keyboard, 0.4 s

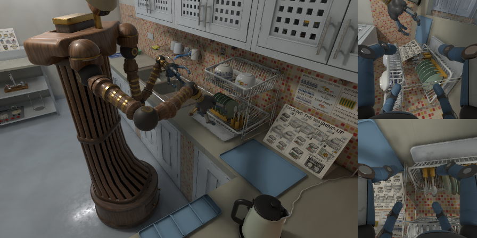R 233 744 1210, 60 76 24, 23 -45 86, 119, tips 0 -69 179, 69 0 178, 0 69 179, -69 0 178. L 19 659 1596, 62 32 -72, -72 59 -36, 130, tips 0 75 179, 74 0 179, 0 -75 179, -74 0 179. Base. Camera 980, 0 54 84, 100 0 0

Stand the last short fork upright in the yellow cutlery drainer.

esc
